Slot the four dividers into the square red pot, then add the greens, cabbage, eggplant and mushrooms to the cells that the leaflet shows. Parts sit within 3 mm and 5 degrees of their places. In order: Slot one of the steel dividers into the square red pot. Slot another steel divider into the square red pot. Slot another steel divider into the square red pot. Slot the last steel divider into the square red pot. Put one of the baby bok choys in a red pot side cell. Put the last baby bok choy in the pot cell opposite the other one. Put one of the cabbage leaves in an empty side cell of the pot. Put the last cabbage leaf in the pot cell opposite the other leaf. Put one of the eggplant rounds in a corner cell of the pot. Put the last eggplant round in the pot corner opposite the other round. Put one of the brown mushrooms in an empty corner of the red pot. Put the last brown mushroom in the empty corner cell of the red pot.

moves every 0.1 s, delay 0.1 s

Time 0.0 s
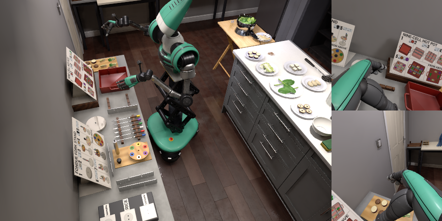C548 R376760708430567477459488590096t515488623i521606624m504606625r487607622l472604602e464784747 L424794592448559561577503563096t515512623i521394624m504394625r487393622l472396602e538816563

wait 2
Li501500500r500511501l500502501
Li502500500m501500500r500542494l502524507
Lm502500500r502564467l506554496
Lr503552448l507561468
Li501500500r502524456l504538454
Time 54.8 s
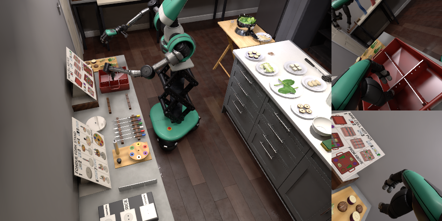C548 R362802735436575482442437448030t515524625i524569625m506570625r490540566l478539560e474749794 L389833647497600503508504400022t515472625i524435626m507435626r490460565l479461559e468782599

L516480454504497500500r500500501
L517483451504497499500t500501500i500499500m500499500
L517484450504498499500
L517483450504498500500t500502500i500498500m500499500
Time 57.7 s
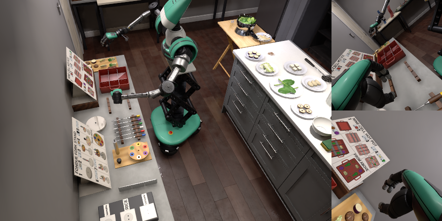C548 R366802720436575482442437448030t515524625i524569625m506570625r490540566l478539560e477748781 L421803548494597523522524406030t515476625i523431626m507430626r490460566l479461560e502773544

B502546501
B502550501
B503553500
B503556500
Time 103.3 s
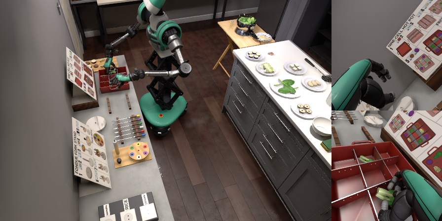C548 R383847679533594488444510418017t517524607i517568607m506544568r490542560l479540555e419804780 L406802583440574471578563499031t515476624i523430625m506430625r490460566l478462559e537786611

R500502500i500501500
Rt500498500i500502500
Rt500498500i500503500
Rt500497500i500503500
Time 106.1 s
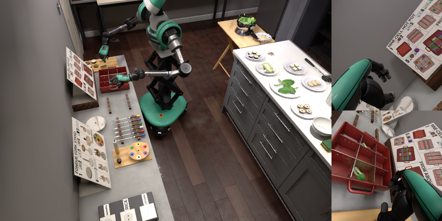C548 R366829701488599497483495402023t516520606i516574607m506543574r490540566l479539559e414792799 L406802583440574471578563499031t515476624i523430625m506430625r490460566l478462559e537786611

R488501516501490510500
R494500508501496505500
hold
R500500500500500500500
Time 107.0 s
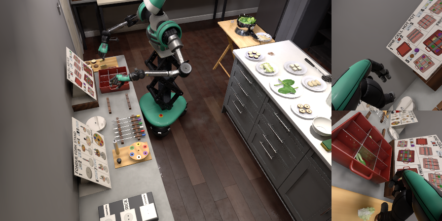C548 R361829708474597496498495400023t516520606i516574608m506543574r490540566l479539559e416789805 L406802584440574471578563499031t515476624i523430625m506430625r490460566l478462559e537786611

Rt499474516i499525514
Rt499474508i501520506
hold
Rt499493499i501505499
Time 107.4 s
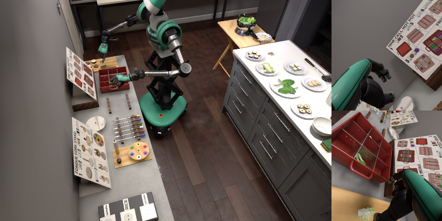C548 R361829708474597496498495400061t516496624i515601625m506543574r490540566l479539559e416789805 L406802583440574471578563499031t515476624i523430625m506430625r490460566l478462559e537786611

Rt499497499i500503499
hold
hold
hold
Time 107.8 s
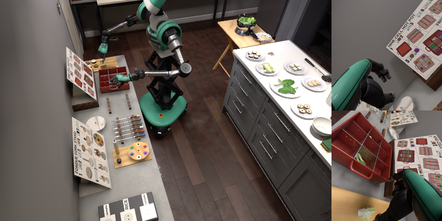C548 R361829708474597496498495400071t515488623i515605624m506543574r490540566l479539559e416789805 L406802583440574471578563499031t515476624i523430625m506430625r490460566l478462559e537786611

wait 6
R498504504500497504500t500506502i500495502
R496509508500493508500t500508502i500493502
R495512509501492509500t500510501i500489501
R495512509501492509500t500509500
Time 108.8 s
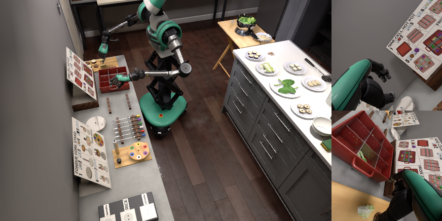C548 R360831709469595495503495400065t515492624i515601625m506543574r490540566l479539559e417788806 L406802583440574471578563499031t515476624i523430625m506430625r490460566l478462559e537786611

R495512509500492509500t500510500i500491500
R496512509500492508500t500504500i500497500r500500499
R496512509501492508500t500508501i500492501m500500497r500500497l500500498
R495510508501493508500t500504500i500497500m500500501r499500500l501500500
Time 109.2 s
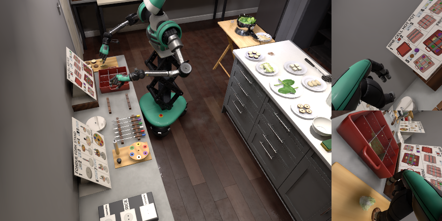C548 R357836713458590491515497401048t515503624i515590626m506543574r490540566l479539559e419787810 L406802583440574471578563499031t515476624i523430625m506430625r490460566l478462559e537786611

R497507505500495505500i500497500m500500501l500500501
R499502502500498502500t500502499i500498499
Rt500503500i500497500
Rt500504500i500496500
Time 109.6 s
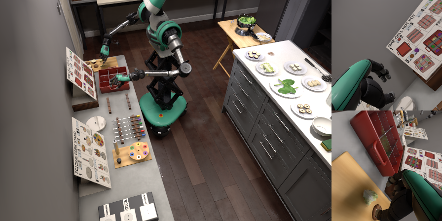C548 R356839716451587489523500403042t515508624i515586626m506543574r490540566l478539560e420787811 L406802584440574471578563499031t515476624i523430625m506430625r490460566l478462559e537786611

Rl501500499
Rt500506500i500493500m500500497r500500497l501500498
Rt500499500i499500500m500501500r501500500l501500500
R501499500t500504500i500495500m500500499r500500499l500500499
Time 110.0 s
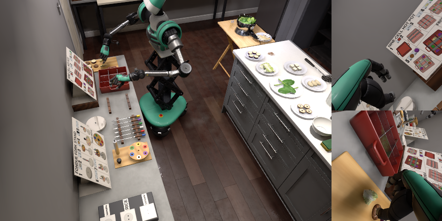C548 R356839715451587489523500403035t515512624i515581626m506543574r490540566l479539559e420787811 L406802583440574471578563499031t515476624i523430625m506430625r490460566l478462559e537786611

Rt500499500i500502500m500500502r500500501l500500501
Rr500500501
Rt500498500m500500501
hold
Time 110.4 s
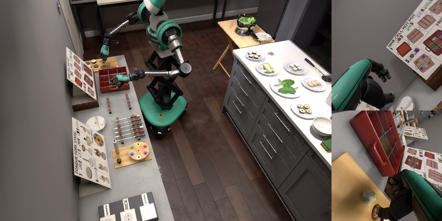C548 R356839715451587489523500403034t515513625i515580626m506544574r490540566l479539559e420787811 L406802583440574471578563499031t515476624i523430625m506430625r490460566l478462559e537786611

R498505499
R495515497
R494521495
R495521496
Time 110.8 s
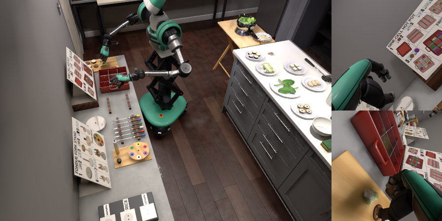C548 R355842715451587489523500403035t515512625i515581626m506544575r490540566l479539560e419788810 L406802584440574471578563499031t515476624i523430625m506430625r490460566l478462559e537786611

R498519498
R500517500
R500512500
R500505500
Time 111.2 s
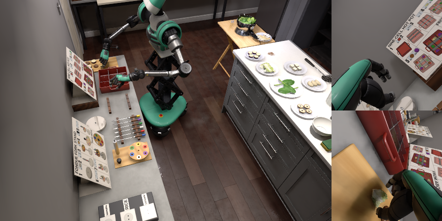C548 R353851714451587489523500403035t515512625i515581626m506544575r490540566l479539560e420792806 L406802583440574471578563499031t515476624i523430625m506430625r490460566l478462559e537786611

hold
Rt500503500i500497500
Rt500505500i500495500
Rt500505500
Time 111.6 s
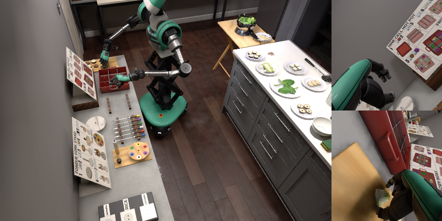C548 R353852714451587489523500403033t515513625i515580626m506544575r490540566l479539560e420792806 L406802583440574471578563499031t515476624i523430625m506430625r490460566l478462559e537786611

Rt500505500i500495500
Rt500504500i500494500
Rt500504500i500494500
Rt500504500i500494500
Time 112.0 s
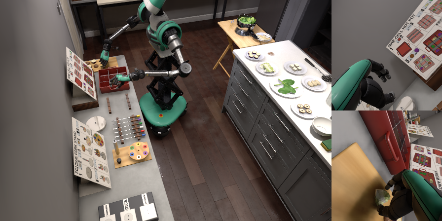C548 R353852714451587489523500403024t515519625i515573626m506544575r490540566l479539560e420792806 L406802583440574471578563499031t515476624i523430625m506430625r490460566l478462559e537786611

Rt500504500i500494500
Rt500505500i500494500
Rt500505500i500494500
Rt500505500i500494500
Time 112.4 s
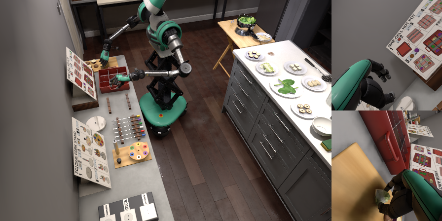C548 R353852714451587489523500403016t515524625i515566626m506544575r490540566l479539560e420792806 L406802583440574471578563499031t515476624i523430625m506430625r490460566l478462559e537786611

Rt499505500i500493500
Rt500505500i501493500
Rt500505500i501493500
Rt500505500i501493500
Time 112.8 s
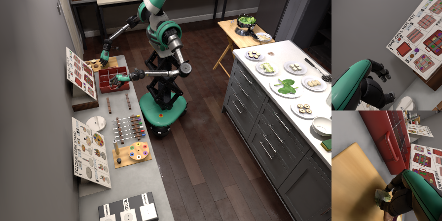C548 R353852714451587489523500403006t515530625i516558626m506544575r490540566l479539560e420792806 L406802583440574471578563499031t515476624i523430625m506430625r490460566l478462559e537786611

Rt500505500i501493499
Rt500506500
Rt500506499i500498499
Rt500504499i500496499
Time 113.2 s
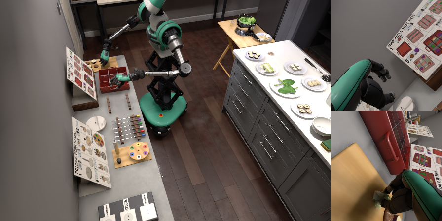C548 R353852714451587489523500403000t515534625i517553626m506544575r490540566l479539560e420792806 L406802583440574471578563499031t515476624i523430625m506430625r490460566l478462559e537786611

R500498500t501507497i501491497m500500498r500500499l500500499
R500495500t502510496i502486495m500500497r500500497l501500497
R500491501t502511496m500500497
R500485500500501500500t501508498i501493497m500500497r500500497
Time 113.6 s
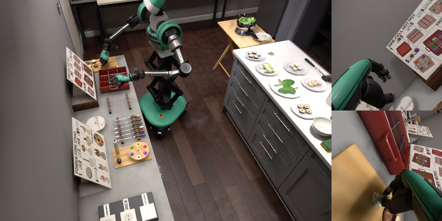C548 R354851714451587489523500403000t514536624i517550625m506544572r490540564l479539558e420792806 L406802583440574471578563499031t515476624i523430625m506430625r490460566l478462559e537786611

R500471496499503499500t502505499i501496499m500500497r500500497l500500498
R501459491499504497500m500500497l500500498
R503459485499505496500m500500497r500501497
R503465481498507496500t501504499l500501498
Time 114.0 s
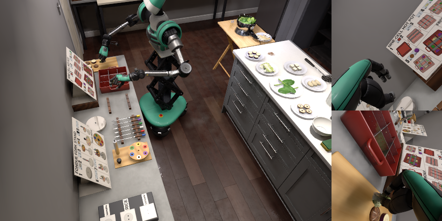C548 R354837711453588490518498402000t515536624i517551626m506544569r490540561l479539555e418789807 L406802584440574471578563499031t515476624i523430625m506430625r490460566l478462559e537786611

R505475475497510494500
R506485469497514491500
R507493464497515490500
R508498461496516490500
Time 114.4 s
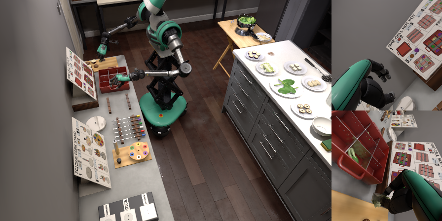C548 R356828700461592494500493400000t515535624i517551625m506544567r490541559l479540554e415791800 L406802584440574471578563499031t515476624i523430625m506430625r490460566l478462559e537786611

R509500460496516490500t501506498i500495498
R510500459496515490500t501507498i501494498m500500499r499501499
R510500459496515490500t501508497i501493497m500501498l500501499
R509501460497516490500t501509497i501491497m500501497r500501498l500501498
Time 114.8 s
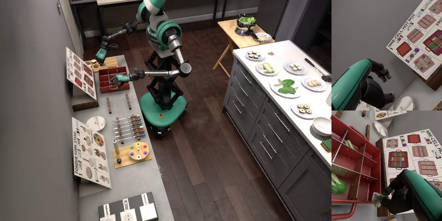C548 R360828682475597495476489404000t515536624i517551625m506544567r490541559l479540554e413798784 L406802583440574471578563499031t515476624i523430625m506430625r490460566l478462559e537786611

R509501460497516491500t501510497i501490496r500501498
R510501460496516491500t502511497i502489496m500500498r500501498
R510501460496515491500
R509500464496514491500i502490496r500501499l500501499e502498465
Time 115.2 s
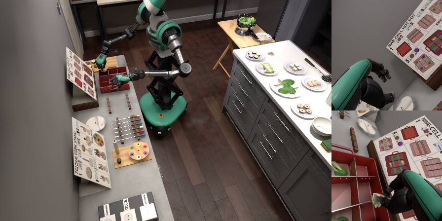C548 R365829664489599495452490413000t515536624i517550625m506545564r490542557l478541552e414802766 L406802583440574471578563499031t515476624i523430625m506430625r490460566l478462559e537786611

R505500478498509495500e499496481
R501500493499503499500
Rt502509497i501492497m500501499
Rt501506498i500495498
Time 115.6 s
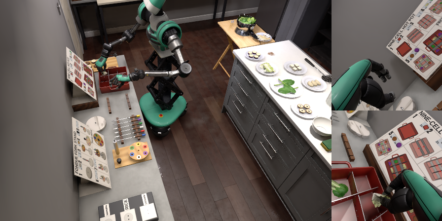C548 R367829656495600493442491419000t515536624i517550625m506545563r490543556l478542551e414801756 L406802583440574471578563499031t515476624i523430625m506430625r490460566l478462559e537786611

R500500501500500500500t501504499i500496499m500500501r500499501l501499501
Rm500499503r500499502l501499502
R500506500l501499502
R500517501m500499502r500500502
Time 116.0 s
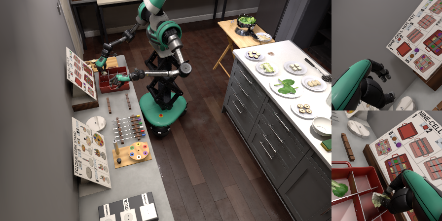C548 R367829656495600493442491419000t515536624i517551625m506545565r490542558l479541552e414801756 L406802583440574471578563499031t515476624i523430625m506430625r490460566l478462559e537786611

R500525501
R500528502
R501528502
R501527502
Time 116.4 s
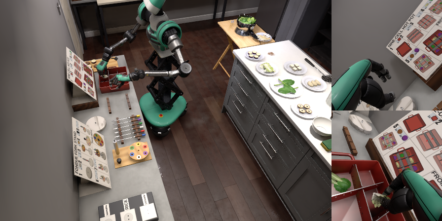C548 R367840657495600493442491419000t515536624i517551625m506544566r490542559l479541553e417803757 L406802583440574471578563499031t515476624i523430625m506430625r490460566l478462559e537786611

R501523501
R500518501
R500512500t501503499i501498499
R501505500t499500500i500499500
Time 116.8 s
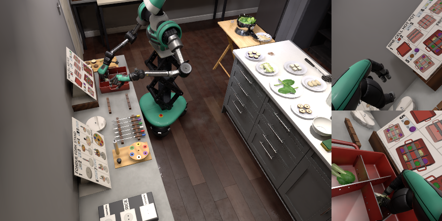C548 R367850657495600493442491419000t515536624i517551625m506544566r490542559l479541553e419805757 L406802583440574471578563499031t515476624i523430625m506430625r490460566l478462559e537786611

Rt500499500i500501500
Rt500498500i499501500
Rt501497500i500502500
Rt501497500i500503500
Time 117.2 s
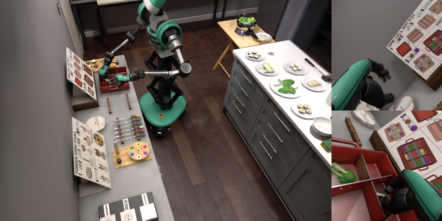C548 R367850657495600493442491419000t515534624i516553626m506544566r490542559l479541553e419805757 L406802583440574471578563499031t515476624i523430625m506430625r490460566l478462559e537786611

Rt500494500i499510500m500500503r500500502l500499502
Rt500497500m500500502
Rt500499500m500500502
Rt500502500m500500502r500500502l500500502
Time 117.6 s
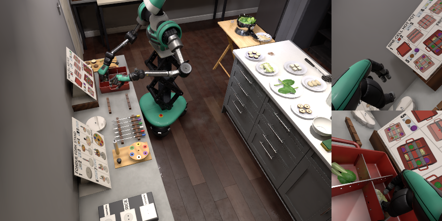C548 R367850657495600493442491419008t515529624i516561626m506544568r490542561l479540555e420805757 L406802583440574471578563499031t515476624i523430625m506430625r490460566l478462559e537786611

hold
Rm500500502r500500502
R500498500m500500502r499500502l500500502
R499497500m500500502r499499503
R499487500m500500502
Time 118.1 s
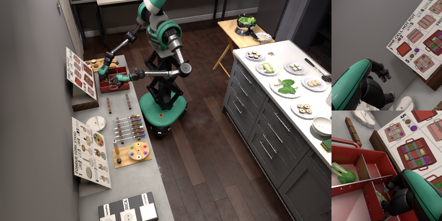C548 R367850657495600493442491419007t515531624i516563626m506544571r490542563l478540557e419805757 L406802583440574471578563499031t515476624i523430625m506430625r490460566l478462559e537786611

R500471500m500500502r500499502l500500501
R499461502m500500502
R498460506501499500500
R496470517502495502500t500496500i499503500l501499501
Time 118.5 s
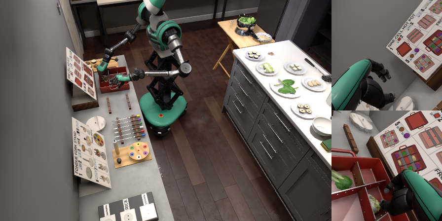C548 R367840657495600493442491419007t515531624i516563626m507544573r490541565l478540559e417804758 L406802583440574471578563499031t515476624i523430625m506430625r490460566l478462559e537786611

R493486534503490506500
R491498547503486508500t500495500i500504500
R490502552503484509500t500495500i500505500
R489503553503484509500
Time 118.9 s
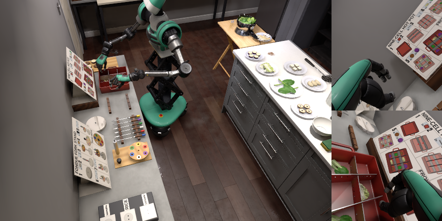C548 R364832671487599495454490412012t515527624i515565626m507544574r490541566l479539559e414802770 L406802583439574471578563499031t515476624i523430625m506430625r490460566l478462559e537786611

R488502554503484509500t500495500i500506500
R488502553503484509500t500497500i500503500
R489503553504485509500t500494500i500506500
R489503553504485509500t501497500i500503500
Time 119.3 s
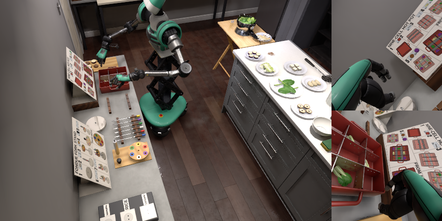C548 R359832694474597495478489403020t515522624i515572626m507544574r490541566l479539559e415796793 L406802583439574471578563499031t515476624i523430625m506430625r490460566l478462559e537786611

R488503554503484509500t501493500i500507500
R488504553503484509500t500497500i500503500
R489508551503485509500t500493500i500506500
R489511548503485509500
